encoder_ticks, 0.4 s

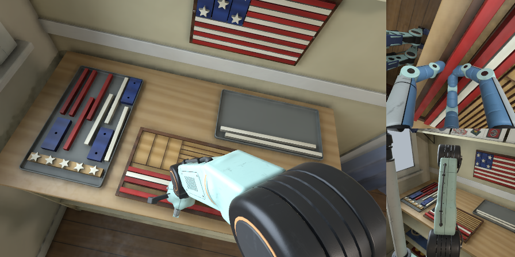R joints -33 36 120 4 23 34, 325 241 872, -8 3 -100, 99 -7 -8, 10, tips 0 -19 146, 7 8 142, -6 8 142. Torso joints 320. Base. Camera 194 257 1647, 47 -3 -88, 13 -99 10
1668,2456,3419,2096,2309,2432,10,0,-19,146,7,8,142,-6,8,142,320,0,0,2048

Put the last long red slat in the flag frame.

1669,2454,3418,2095,2312,2431,34,0,-24,146,23,13,147,-23,13,147,320,0,0,2048
